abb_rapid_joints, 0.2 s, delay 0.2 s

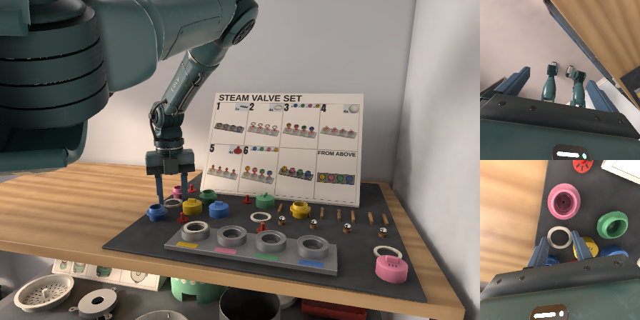R joints -65 137 30 87 -64 51 -153, 493 -349 848, 0 0 -100, -5 -100 0, 45. L joints 98 37 -79 111 -78 103 -105, 398 124 1057, 0 0 -100, 0 -100 0, 110. Torso joints 380. Base. Camera -245 -308 1141, 93 -27 -26, -28 -96 -1
T_ROB_R: MoveAbsJ [-65.3,136.7,30.1,87.0,-64.1,51.4,-152.5], vmax, fine, tool0;
T_ROB_R: g_MoveTo 44.8;
T_ROB_L: MoveAbsJ [98.0,37.3,-78.7,110.8,-78.0,102.6,-104.5], vmax, fine, tool0;
T_ROB_L: g_MoveTo 110.0;
Set_torso [379.9];
Set_base [0.0,0.0,0.0];

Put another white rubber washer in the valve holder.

T_ROB_R: MoveAbsJ [-51.8,128.8,24.6,98.3,-67.8,55.5,-150.2], vmax, fine, tool0;
T_ROB_R: g_MoveTo 35.7;
T_ROB_L: MoveAbsJ [98.1,37.2,-78.7,110.7,-78.0,102.7,-104.5], vmax, fine, tool0;
Set_base [-0.1,0.0,0.0];
